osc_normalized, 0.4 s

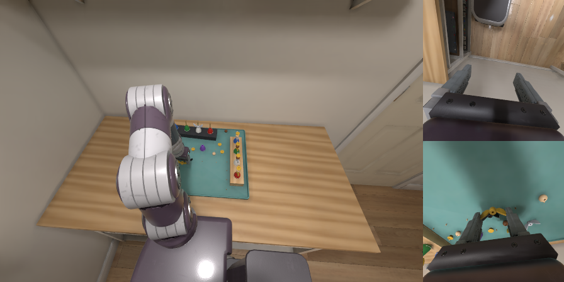R 122 -510 865, -2 -20 -98, 100 -9 0, 53. L 404 88 1074, 0 0 -100, 0 100 0, 94. Base. Head -86 52. Camera -54 -77 1592, 4 -61 -79, -100 -7 0

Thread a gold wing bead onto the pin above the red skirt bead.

[-0.007, -0.018, 0.323, 0.000, 0.000, 0.000, -0.08, 0.000, 0.000, 0.000, 0.000, 0.000, 0.000, -1.00, 0.000, 0.000, 0.000, 0.000, 0.000]
